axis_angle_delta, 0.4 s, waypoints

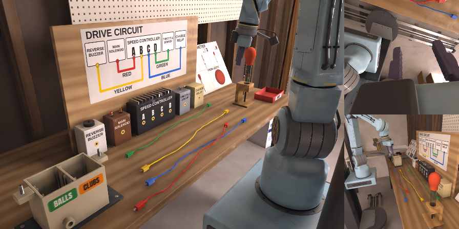R 339 -202 333, 12 7 -99, 49 -87 0, 47. Camera -63 600 523, 60 -69 -41, -75 -66 0

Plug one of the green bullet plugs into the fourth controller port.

position: 8.6 9.3 -5.3; rotation: 0.17 -0.22 0.96 20.8; gripper: 3.8
